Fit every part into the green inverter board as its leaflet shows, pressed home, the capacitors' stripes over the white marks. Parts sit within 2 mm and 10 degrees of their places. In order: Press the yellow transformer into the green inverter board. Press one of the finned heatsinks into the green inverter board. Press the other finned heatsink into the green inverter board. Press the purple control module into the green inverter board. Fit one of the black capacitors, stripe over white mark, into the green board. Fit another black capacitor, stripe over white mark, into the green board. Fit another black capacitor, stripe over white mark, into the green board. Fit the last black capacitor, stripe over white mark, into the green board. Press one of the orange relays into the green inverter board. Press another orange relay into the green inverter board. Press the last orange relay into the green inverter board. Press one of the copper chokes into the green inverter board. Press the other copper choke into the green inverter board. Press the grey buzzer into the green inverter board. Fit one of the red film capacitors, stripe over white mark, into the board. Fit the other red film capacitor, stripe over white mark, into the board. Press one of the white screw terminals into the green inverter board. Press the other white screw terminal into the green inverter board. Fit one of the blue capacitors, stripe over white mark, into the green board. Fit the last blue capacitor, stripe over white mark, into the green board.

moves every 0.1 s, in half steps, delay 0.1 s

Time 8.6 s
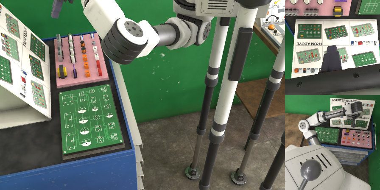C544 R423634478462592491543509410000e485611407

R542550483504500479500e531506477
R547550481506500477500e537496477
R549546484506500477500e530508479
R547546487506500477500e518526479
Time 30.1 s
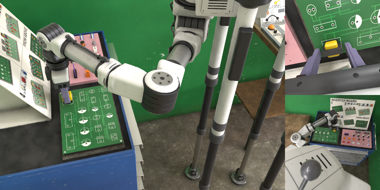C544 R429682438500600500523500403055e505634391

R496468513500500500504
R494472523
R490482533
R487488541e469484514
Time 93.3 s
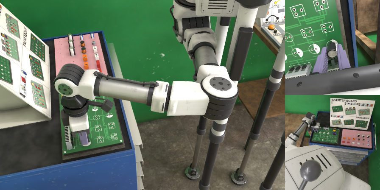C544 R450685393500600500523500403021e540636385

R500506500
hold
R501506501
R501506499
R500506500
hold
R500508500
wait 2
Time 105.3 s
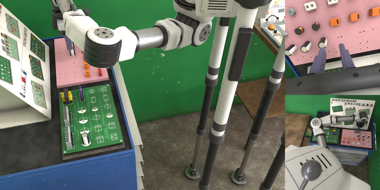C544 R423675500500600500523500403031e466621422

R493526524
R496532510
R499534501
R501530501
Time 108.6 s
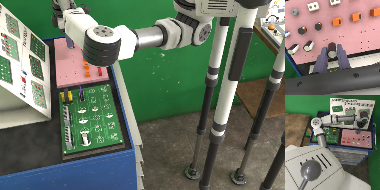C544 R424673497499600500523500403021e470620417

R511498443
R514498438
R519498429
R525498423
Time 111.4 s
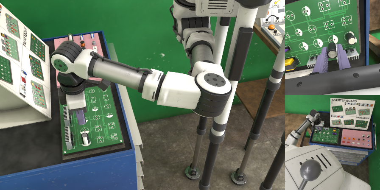C544 R448678404499600500523500403021e536634385

R499524501
R499520501
R499516499e503500500
R500512500
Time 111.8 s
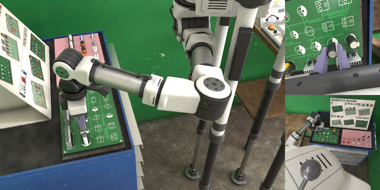C544 R448683404499600500523500403021e536636385

R501506499
hold
hold
hold
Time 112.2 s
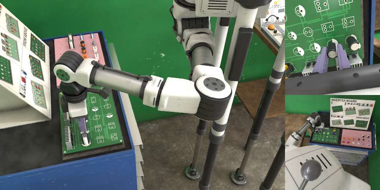C544 R448684404499600500523500403021e536636385

hold
R500500503
hold
R500502503
hold
R500502500
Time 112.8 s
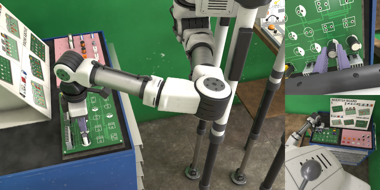C544 R448684405499600500523500403021e536636385

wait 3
R501500499
hold
R501500499
R501500499
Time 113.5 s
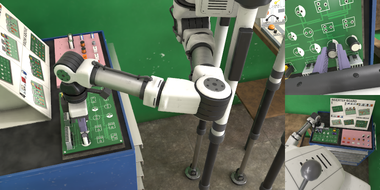C544 R448684404499600500523500403021e536636385

hold
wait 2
R499500501
R497502503
hold
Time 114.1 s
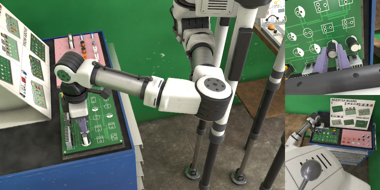C544 R448684404499600500523500403021e536636385

R500500500
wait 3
R500502500
R500506500
R500510500
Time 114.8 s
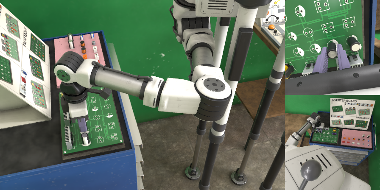C544 R448685404499600500523500403021e536636385

R500512500
R500512500
hold
R500510500
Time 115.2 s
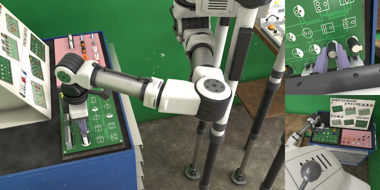C544 R448686404499600500523500403021e536637385

hold
R500508500
R500508500
R500510500
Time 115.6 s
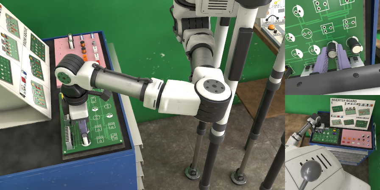C544 R448686404499600500523500403021e536637385

hold
hold
hold
R500504500
R499506501
hold
R500504500
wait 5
R499502501
R499500501
hold
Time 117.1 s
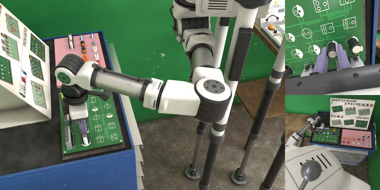C544 R448686404499600500523500403021e536637385

hold
hold
hold
hold
R499498501
R500498503
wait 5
R500500500500500500500
hold
hold
hold
R500500500500500500515
R500500500500500500510
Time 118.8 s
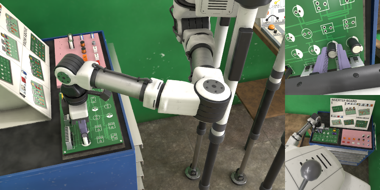C544 R448686404499600499523499403021e536637385

hold
hold
hold
hold
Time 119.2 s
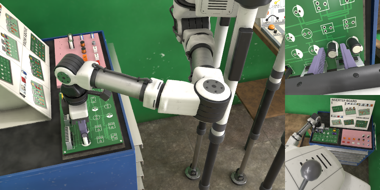C544 R448686404499600499523499403031e536637385

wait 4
R500494500
R501492501
hold
R500500500
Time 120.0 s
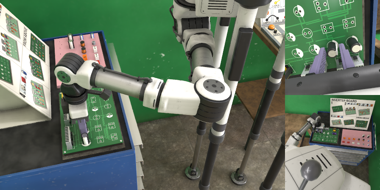C544 R448685404499600499523499403031e536637385

hold
hold
R500494500
R500486503
R500476503
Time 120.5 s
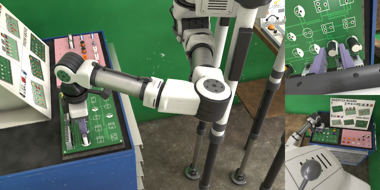C544 R448684404499600499523499403031e536637385

R500470500
R499464504
R493464513
R492472526
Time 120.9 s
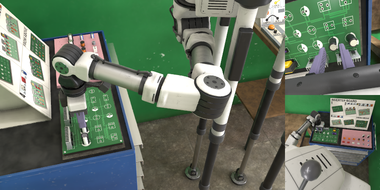C544 R448677406499600499523499403031e535633385

R489482537e479482502
R486492551e476486502
R483498559e469490503
R482502567e460496503
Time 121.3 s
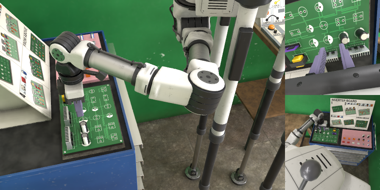C544 R445675415499600499523499403031e529631386

R481500574e456492504
R481500579e451490507
R481502585e446494509
R476502589e438492512
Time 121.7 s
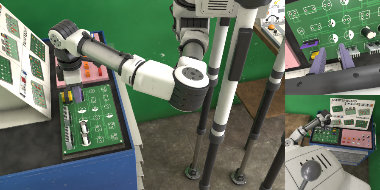C544 R441675432499600499523499403031e519629388

R474500595e429488517
R472498599e422486524
R469496602e417486530
R468496601e417486536
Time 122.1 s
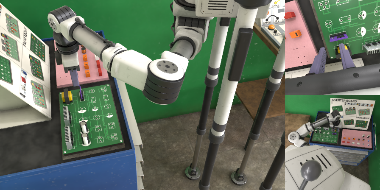C544 R436675452500600499523499403031e503626393

R469500599e418488540
R475502596e424492543
R478500593e427490546
R478500591e431492547
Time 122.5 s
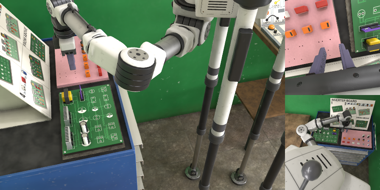C544 R430675472500600499523499403031e486624402

R476502589e434492550
R478502585e438496551
R481500579e447494551
R483500574e451494550
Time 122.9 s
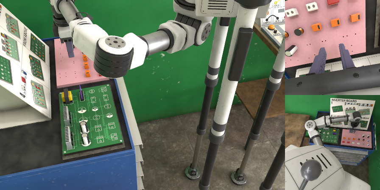C544 R426675490500600499523499403031e473622413

R482502569e455498548
R482502567e458498548
R483500562e465498547
R488498558501500501500e469496545
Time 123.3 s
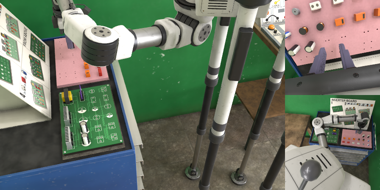C544 R422675504500600499523499403031e464621424

R489500554
R489508548
R487516541
R489522531
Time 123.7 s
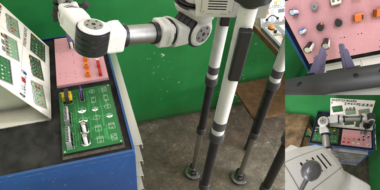C544 R420677514499600500523500403031e459622432

R493528518
R499530507
R500528503
R500526500e497506500
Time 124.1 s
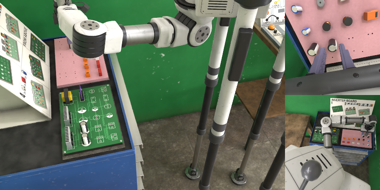C544 R419682517499600500523500403031e457625434

R500524500
R500520500
R500516500
R500510500
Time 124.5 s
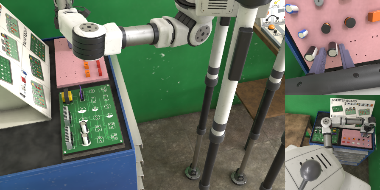C544 R419687517499600500523500403031e457627434

hold
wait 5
R500502500
hold
hold
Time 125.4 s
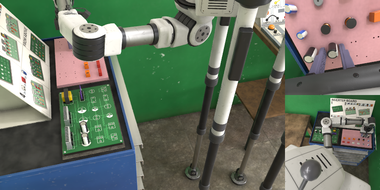C544 R419687517499600500523500403031e457627434

hold
R500500500500500500469
hold
hold
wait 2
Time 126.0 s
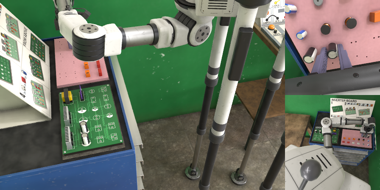C544 R419688517499600500523500403021e457627434

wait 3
R501492501
R501482501
R499472499
R497468497
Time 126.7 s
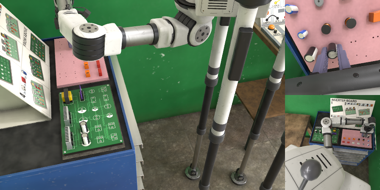C544 R420685517499600500523500403021e457626434

R497462497
R500458497e506474500
R506462486
R510468473
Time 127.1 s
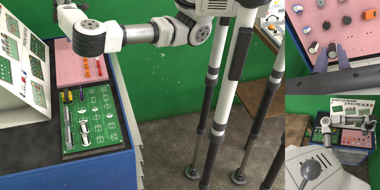C544 R419677516499600500523500403021e458622434

R513476462
R514484455
R515490445
R517496435e538498450
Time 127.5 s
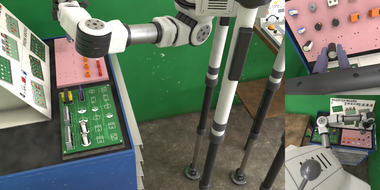C544 R422673508499600500523500403021e463621426

R518500428e544500445
R521502425e548502443
R522500421e553504440
R524498414e560506442
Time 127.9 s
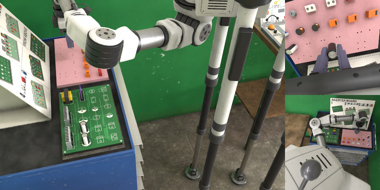C544 R426673493499600500523500403021e473621413

R524494408e566506442
R525496407e570508443
R526500405e573510446
R525504407e575514450
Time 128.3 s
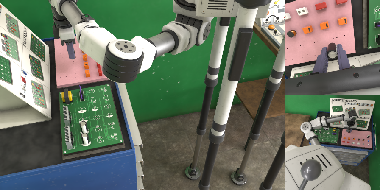C544 R431672474499600500523500403021e488623401

R526506408e575514456
R526506411e575514461
R525504415e571512469
R524502419
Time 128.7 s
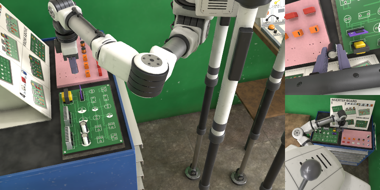C544 R436673455499600500523500403021e504626392

R521500422
R519496426
R517496432
R514496438e544500490
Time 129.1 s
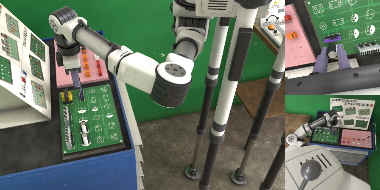C544 R440673439499600500523500403021e516629388

R512498439
R514498441
R515502445
R514504449
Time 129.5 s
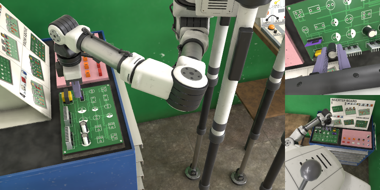C544 R443672426499600500523500403021e524630387

R511512455
R508518460e523508497
R506526472e518508498
R504528484
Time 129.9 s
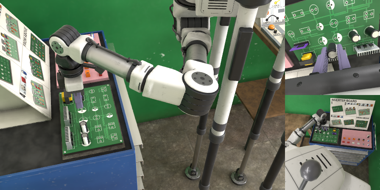C544 R445675417499600500523500403021e529632386

R504530493
R501526496
R500524500
R500520500
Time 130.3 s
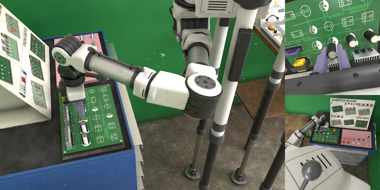C544 R445681416499600500523500403021e530635386

R500514500
R500510500
hold
R500502500
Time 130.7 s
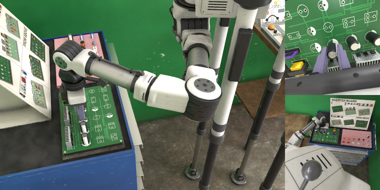C544 R445684416499600500523500403021e530637385

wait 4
R501502499
R501504499
R500504500
hold
